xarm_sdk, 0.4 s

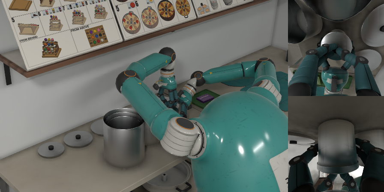R 476 -114 47, 0 82 -57, -100 0 0, 83, tips 0 -48 146, 12 52 146, -12 51 147. L 475 -109 113, -6 0 -100, 100 0 -6, 0, tips 0 9 142, 12 -6 144, -12 -12 146. Base. Camera -751 1185 1110, 64 -60 -47, -68 -73 1
right.set_servo_cartesian([475.6, -114.2, 47.4, 179.7, 55.0, -90.4])
right.set_gripper_position(560)
right.move_thumb(0.0, -48.5, 145.5)
right.move_index(11.5, 52.2, 146.4)
right.move_middle(-11.5, 51.3, 146.5)
left.set_servo_cartesian([474.6, -108.7, 113.0, -176.3, 0.3, 89.8])
left.set_gripper_position(2)
left.move_thumb(0.0, 8.6, 142.4)
left.move_index(11.5, -5.6, 144.3)
left.move_middle(-11.5, -11.9, 145.8)
base.move(0.0, 0.0, 0.0)

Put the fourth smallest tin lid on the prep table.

right.set_servo_cartesian([475.9, -114.4, 47.5, 179.8, 55.0, -90.4])
right.set_gripper_position(448)
right.move_thumb(0.0, -26.0, 143.1)
right.move_index(11.5, 32.5, 145.5)
right.move_middle(-11.5, 32.9, 146.6)
left.set_servo_cartesian([474.6, -108.7, 117.6, -176.3, 0.2, 89.8])
left.move_thumb(0.0, -10.5, 130.9)
left.move_index(11.5, 8.7, 136.4)
left.move_middle(-11.5, 7.2, 136.5)
base.move(0.0, 0.3, 0.0)
